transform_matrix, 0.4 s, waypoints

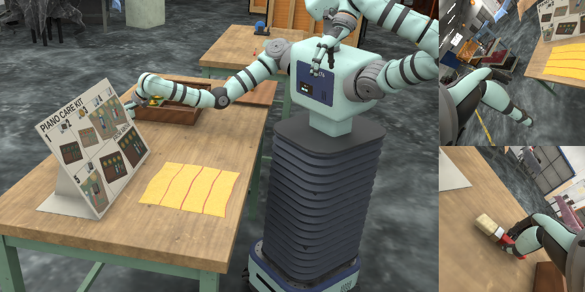R 673 -419 23, -1 0 -100, 77 -64 -1, 11, tips 12 26 104, 18 50 106, 3 51 105. L 379 269 402, 1 -1 -100, -97 -26 -1, 81, tips 13 10 103, 18 -89 104, 3 -90 105. Base. Camera 1252 1041 725, -51 -73 -45, -83 56 4
right matrix: 0.636 0.772 -0.006 0.673 0.772 -0.636 0.002 -0.419 -0.002 -0.006 -1.000 0.023; gripper: 0.011; thumb: 0.012 0.026 0.104; index: 0.018 0.050 0.106; middle: 0.003 0.051 0.105
left matrix: 0.259 -0.966 0.007 0.379 -0.966 -0.259 -0.007 0.269 0.009 -0.005 -1.000 0.402; gripper: 0.081; thumb: 0.013 0.010 0.103; index: 0.018 -0.089 0.104; middle: 0.003 -0.090 0.105
base: 0.000 0.000 0.000

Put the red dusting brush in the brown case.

right matrix: 0.625 0.781 -0.010 0.673 0.781 -0.625 -0.005 -0.419 -0.010 -0.004 -1.000 0.073; gripper: 0.000; thumb: 0.015 0.040 0.100; index: 0.017 0.040 0.103; middle: 0.003 0.046 0.103
left matrix: 0.253 -0.968 0.005 0.379 -0.968 -0.253 -0.008 0.268 0.008 -0.003 -1.000 0.402
